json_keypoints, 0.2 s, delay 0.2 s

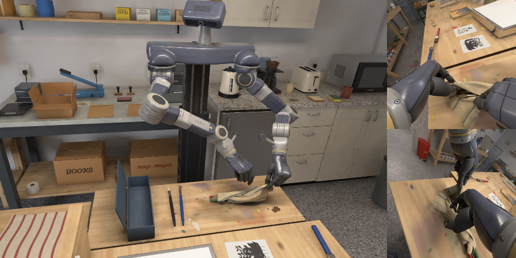R 439 111 65, 0 16 -99, 79 60 10, 21, tips 15 22 124, 15 72 125, 7 44 74, -10 40 66, -21 39 60. L 524 179 92, -1 -37 -93, -99 -11 5, 0, tips 15 -39 125, 18 -52 126, 6 -45 63, -10 -43 56, -22 -42 51. Base. Camera 1336 -342 777, -87 21 -44, 21 98 5
{"right": {"points": [439.4, 91.1, 183.4, 423.0, 98.4, 63.0, 455.2, 122.8, 66.9], "thumb": [15.3, 22.2, 123.8], "index": [15.2, 71.8, 125.0], "middle": [6.6, 43.7, 74.0], "ring": [-9.5, 39.9, 66.2], "little": [-21.0, 39.1, 59.8]}, "left": {"points": [525.2, 223.6, 203.7, 514.4, 177.6, 92.9, 534.3, 179.9, 91.8], "thumb": [15.4, -39.0, 125.2], "index": [17.7, -52.4, 126.0], "middle": [6.5, -44.9, 62.5], "ring": [-10.5, -43.0, 55.7], "little": [-22.1, -41.6, 50.7]}, "base": [0.0, 0.0, 0.000]}

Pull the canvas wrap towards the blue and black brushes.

{"right": {"points": [439.1, 98.1, 183.2, 423.1, 106.6, 62.8, 455.7, 131.1, 67.2], "thumb": [15.5, 21.7, 123.8], "index": [15.2, 72.0, 125.0], "middle": [6.6, 43.7, 73.7], "ring": [-9.6, 40.0, 65.8], "little": [-20.8, 39.0, 59.9]}, "left": {"points": [525.0, 223.6, 204.0, 514.3, 177.6, 93.2, 534.1, 179.9, 92.1], "thumb": [16.4, -54.4, 119.8], "index": [19.2, -37.4, 120.1], "middle": [6.5, -45.0, 62.4], "ring": [-10.7, -43.3, 55.6], "little": [-21.6, -41.6, 50.6]}, "base": [0.0, 0.1, 0.000]}
